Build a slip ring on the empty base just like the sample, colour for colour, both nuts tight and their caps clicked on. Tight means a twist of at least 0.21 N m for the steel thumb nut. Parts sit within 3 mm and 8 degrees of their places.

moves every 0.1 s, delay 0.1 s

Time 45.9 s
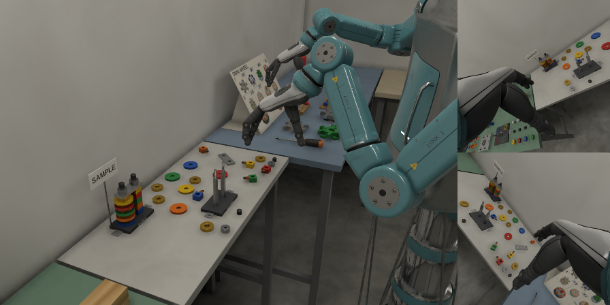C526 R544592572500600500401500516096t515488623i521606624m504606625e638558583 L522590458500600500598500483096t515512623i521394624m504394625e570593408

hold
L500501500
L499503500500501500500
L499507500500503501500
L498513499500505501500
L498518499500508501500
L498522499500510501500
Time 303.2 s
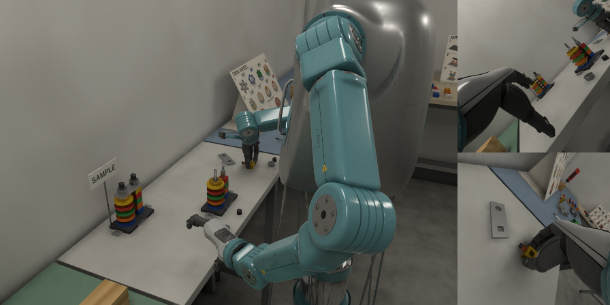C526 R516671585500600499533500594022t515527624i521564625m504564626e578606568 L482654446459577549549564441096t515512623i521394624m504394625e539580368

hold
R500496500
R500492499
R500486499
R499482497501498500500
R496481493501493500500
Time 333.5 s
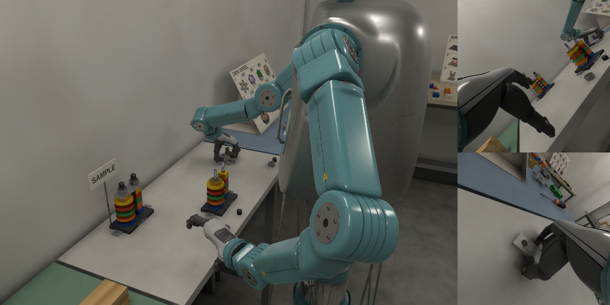C526 R494676599499600500589501545017t517525607i518567608m506545563e531597559 L482654446459577549549564441096t515512623i521394624m504394625e539582366

R499496500
R499497500
R500497500
hold
hold
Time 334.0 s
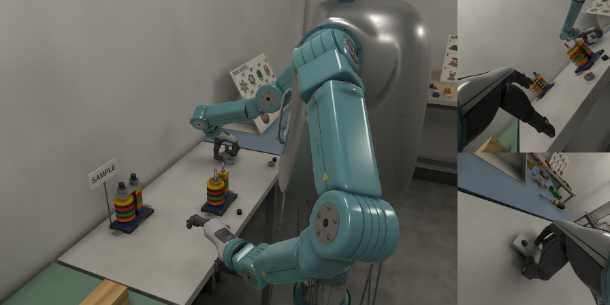C526 R494674600499600500589501545017t517525607i518567608m506545563e532598558 L482654446459577549549564441096t515512623i521394624m504394625e539582366

hold
R500498500
R500496500
R501492500
R501489500500499499500
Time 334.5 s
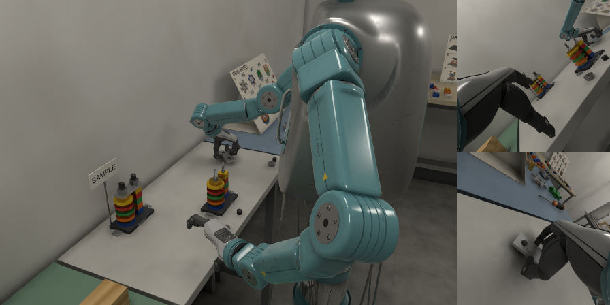C526 R494672600499600500589501545017t517525607i518567608m506545563e532598558 L482654446459577549549564441096t515512623i521394624m504394625e539582366

R501488498500496500500e510508498
R500489495500494500500
R500491492500491500500
R500493491500489500500
R501493490500488500500
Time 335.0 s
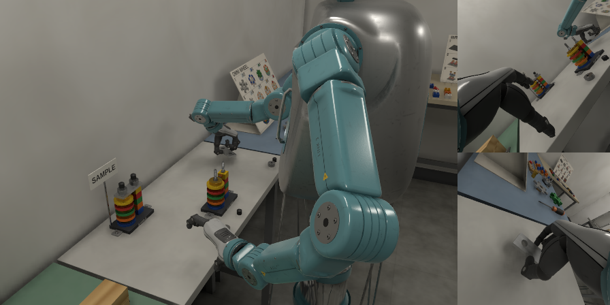C526 R494667597500600500584500554017t517525607i518567608m506545563e537602555 L482654446459577549549564441096t515512623i521394624m504394625e539582366

R501492488500487500500
R500491486500485500500
R500490485500484500500e520512494
R501489484500483500500
R501489484500483500500
